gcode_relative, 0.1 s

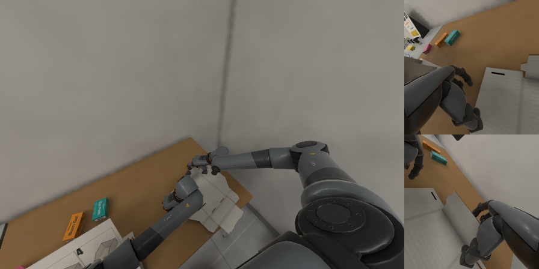R 583 -204 75, 11 9 -99, 69 71 14, 39, tips 17 8 116, 27 84 117, 6 44 74, -13 40 67. L 450 -34 43, -6 -17 -98, -33 -93 18, 34, tips 17 -12 112, 27 -81 114, 6 -44 75, -13 -40 67. Base. Camera 124 -33 760, 70 -31 -64, -41 -91 0

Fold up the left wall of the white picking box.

T1 G91 G1 X0.0 Y0.0 Z0.0 A0.0 B0.0 C0.0 S39.3
T2 G91 G1 X-0.7 Y-1.2 Z-4.8 A0.0 B0.0 C0.0 S37.9
